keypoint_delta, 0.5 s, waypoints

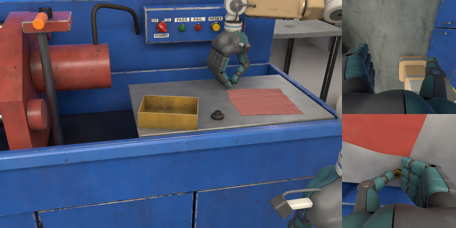R 215 469 1188, -1 100 0, -95 -1 -31, 21, tips 0 -29 180, 43 17 183, 14 17 183, -14 17 183, -43 17 183. L 243 448 349, 0 100 0, -20 0 98, 156, tips 0 97 180, 43 -93 183, 14 -93 183, -14 -93 183, -43 -93 183. Camera 495, 0 46 89, 100 -1 0

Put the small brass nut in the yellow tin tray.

R500489499485500495513500504t500508498i500497499m500498499r500498499l500497499 L500500500
